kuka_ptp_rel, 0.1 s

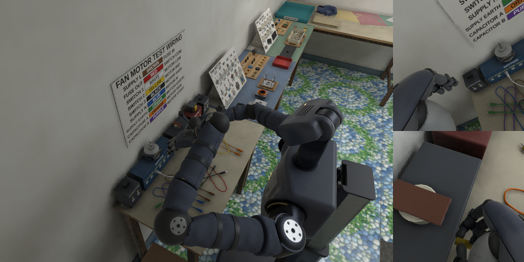R joints 59 46 -75 77 -133 72 -34, 640 -345 40, 46 33 -82, -10 -90 -42, 0, tips 12 36 105, 19 55 108, 7 45 62, -10 43 55, -22 42 51. L joints 112 28 -72 116 83 -105 85, 434 52 448, 0 0 -100, -100 0 0, 96, tips 15 12 123, 21 -106 124, 4 -106 125, -13 -107 122, -28 -104 102. Torso joints 731. Camera 187 613 1166, 25 -66 -70, -93 -37 1

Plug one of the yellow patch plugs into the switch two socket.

R: PTP_REL {A1 -0.12, A2 0.36, A3 -0.01, A4 0.74, A5 -0.11, A6 0.17, A7 0.37}
L: PTP_REL {A1 0.06, A2 0.06, A3 0.07, A4 0.16, A5 0.08, A6 -0.06, A7 0.11}
